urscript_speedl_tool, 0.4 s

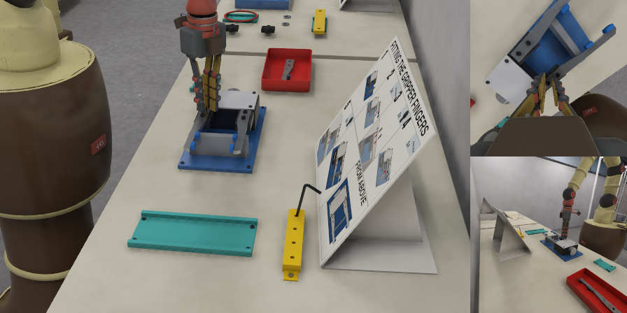R -73 600 1276, 0 100 0, -74 0 -67, 14. Base. Camera 691, -1 50 86, 100 1 0

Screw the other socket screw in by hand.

speedl(in_tool([-0.003, -0.012, 0.000, -0.01, 0.00, -1.72]), a=5)
rq_move(228)
set_base([0.000, 0.000, 0.000])
